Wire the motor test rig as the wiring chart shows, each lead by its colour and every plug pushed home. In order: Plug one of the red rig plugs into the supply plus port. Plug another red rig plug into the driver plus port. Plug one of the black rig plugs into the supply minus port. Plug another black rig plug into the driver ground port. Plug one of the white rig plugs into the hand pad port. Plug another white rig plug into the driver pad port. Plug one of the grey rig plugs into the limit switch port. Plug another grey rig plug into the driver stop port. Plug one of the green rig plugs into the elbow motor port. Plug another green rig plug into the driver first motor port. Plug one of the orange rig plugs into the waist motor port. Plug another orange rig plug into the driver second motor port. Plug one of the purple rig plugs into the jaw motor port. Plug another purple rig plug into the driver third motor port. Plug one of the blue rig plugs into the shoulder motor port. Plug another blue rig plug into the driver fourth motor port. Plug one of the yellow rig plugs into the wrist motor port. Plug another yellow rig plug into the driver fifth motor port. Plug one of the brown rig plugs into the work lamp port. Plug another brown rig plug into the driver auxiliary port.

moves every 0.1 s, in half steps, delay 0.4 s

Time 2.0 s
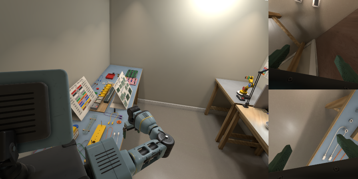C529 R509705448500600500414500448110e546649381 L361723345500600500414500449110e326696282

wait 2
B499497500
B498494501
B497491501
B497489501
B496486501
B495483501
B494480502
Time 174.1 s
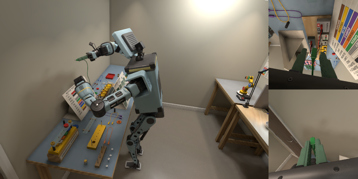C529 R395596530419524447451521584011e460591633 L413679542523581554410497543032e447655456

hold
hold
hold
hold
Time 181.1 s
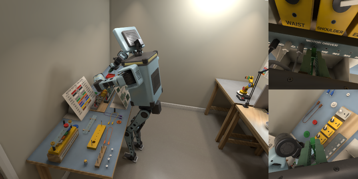C529 R438672656446581522566525571011e496613714 L442728630552585487523500597011e428669563

L500518500
hold
hold
L500508500
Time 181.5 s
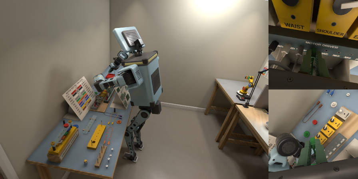C529 R438672656446581522566525571011e496613714 L442730630552584487524500597011e428670563

L500500500500500500510
L500498500
hold
hold
hold
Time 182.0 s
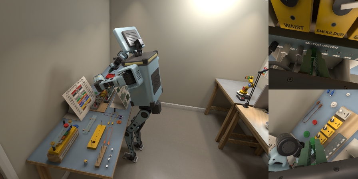C529 R438673656446581522566525571011e496613714 L442730630553584487524500597011e428670563

L496494502
L490484503
R500502500498502499500 L481468506
R499506502497504498500 L473456508
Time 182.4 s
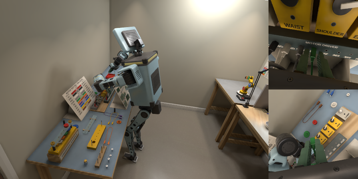C529 R438672656446581522566525571011e496613714 L442730630553584487524500597021e428670563

R494514508492508494500 L464438509
R491522513486512488500 L458426507
R485530518481518482500 L456422501502498501500e476454495
R481538521476522478500 L459430486503496502500e473460476
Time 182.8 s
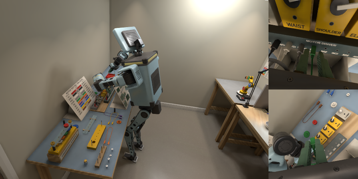C529 R438673656447582522567525570011e496613714 L439725631553584487524500597021e427666564

R478546524473526476500 L464446460507492500500e469480439
R476546524471528475500 L472462436513488499500e471498406
R477550523470528474500 L480482417514484498500e476512381
R477552518468530473500 L483492410516482499500
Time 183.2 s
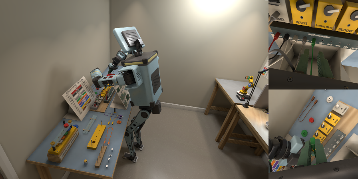C529 R435678659458589517576525560011e497618715 L431709632552585489523499597021e422658563

R483562507468530473500 L489500421511486498500
R486570495470530474500 L493498441508490499500
R493584485471528475500e483554483 L495500465507494497500
R496592478473524479500e482558480 L497500483
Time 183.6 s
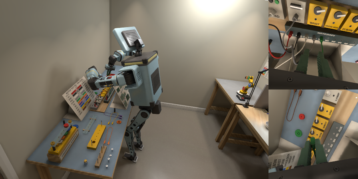C529 R430688664478598503591519537011e496626716 L425702617553585502513490599021e417659539

R498590474482516485500e483556478 L499500494
R498582474488512489500e486552478
R496562475493506495500e488538479
R497546476e488526482 L500500500500498500500
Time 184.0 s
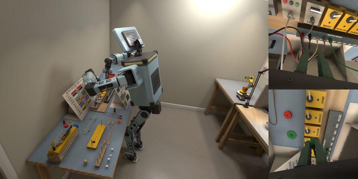C529 R428705663497599483599506513011e493638712 L423702606553584511506484598021e418660527

R498528479
R498514482
R497504490
hold
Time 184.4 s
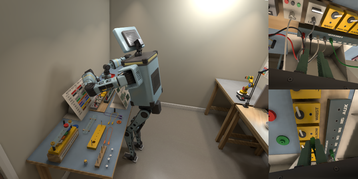C529 R427720657502597475600499506011e489646708 L423702606553584511506484598021e418660527

hold
hold
R499504502
R498508503
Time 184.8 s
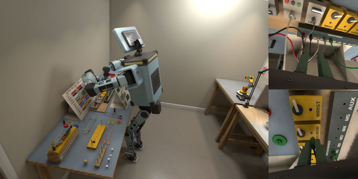C529 R427723654502597476600500506011e488648706 L423702606553584511505484599021e418660526

R498512503498500499500
R498514503
R499518502
R499518502
R499520502
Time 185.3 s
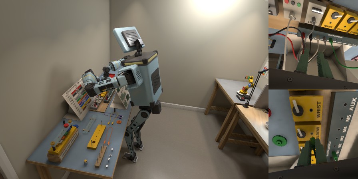C529 R427725654502597475600500506011e488649706 L423702606553584511505484599021e418660526

R500524500
R500524500
R500524500
R500518500
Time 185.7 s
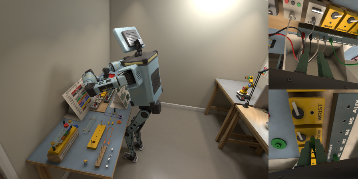C529 R426728655503597475600499506011e488651705 L423702606553584511505484599021e418660527

hold
hold
R500508500
R500500500500500500510
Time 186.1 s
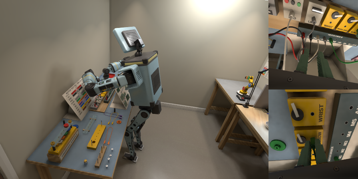C529 R426729655502597474600499506011e488652705 L424702606553584511505484599021e418660527

R500498500
hold
hold
R500498500 L500500500500500500509
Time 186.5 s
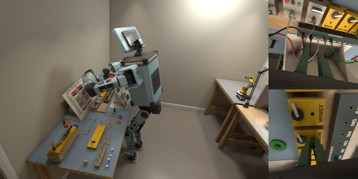C529 R426729655502597474600499506015e488652705 L423702606553584511505484599021e418660527

R500492503
R499482504
R499468509
R499454512e504470515
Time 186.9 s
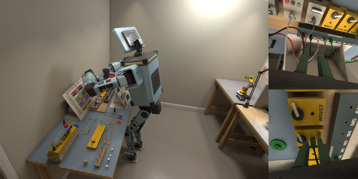C529 R426729655502597474600499506021e488651705 L423702606553584511505484599029e418660526

R497434518e506460519
R499422522e511456520
R499408522e512452521 L497496498499500502500
R502402521502498501500e515450520 L495492494499498502500
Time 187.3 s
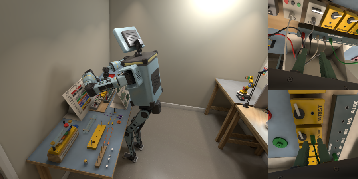C529 R426722657502597474600499506021e489648707 L423702606553584511505484599030e418660527

R505398521502496504500e517448522 L490478486498492503500
R508392520504492508500e521444522 L481458479495486507500
R517398514506488512500e527446521 L473448469491480509500
R518396513510486517500 L463436459489476512500
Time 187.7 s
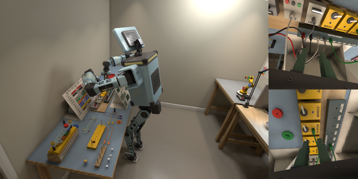C529 R426703661502597475600500507021e492638712 L423701605552584511505484599030e418660526

R522404513512482521500 L454434448487470515500
R527414514514478522500 L448440441486464517500
R527424514513478524500 L447448440485464518500
R522436513512480521500 L450458445486468517500
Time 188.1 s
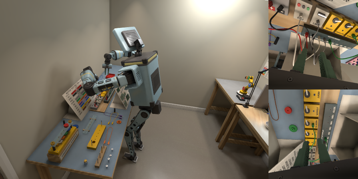C529 R429680665494598479599509514021e497625716 L417690599545588513492489599030e416653519

R517456510510486517500 L461470458489476512500
R511472508506490512500e521482508 L475480473494484508500
R505486503 L488492486497492505500
hold
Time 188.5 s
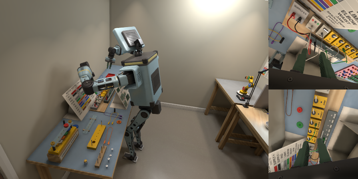C529 R435664668480597487592523531021e506618721 L406679587529595513468497595030e417645510

R500502500
hold
hold
hold
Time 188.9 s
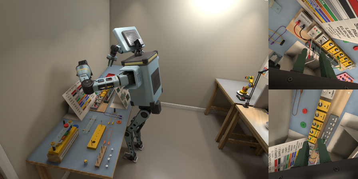C529 R436660669475596489589527536021e509616722 L402676583524596512460498592030e417642507

L500500500 B499501503
B496503511
B492505524
B488507537
B484509548
B480512557
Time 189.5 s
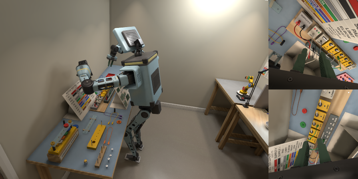C529 R436660668475596488589527536021e508616721 L403676582524596512460499592030e419642505

B477513565
B475514571
B474514575
B474515577
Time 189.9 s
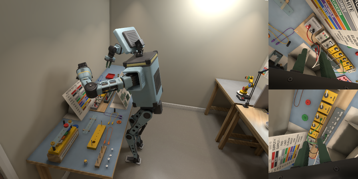C529 R431660651477596486584527547021e494616711 L408676562523596515449499586030e435642485

B474515576
B475514574
B476513568
B479512561
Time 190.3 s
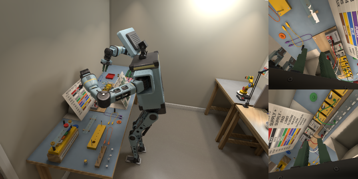C529 R427660618481596481572527564021e476616691 L424676526519596520432498573030e469642457

B482510552
B486508542
B490506531
B494504519
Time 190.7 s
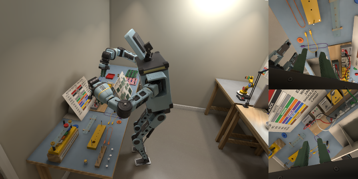C529 R431660586485596478557527578021e463616668 L448676496514596523418498557030e504642438

hold
hold
hold
hold
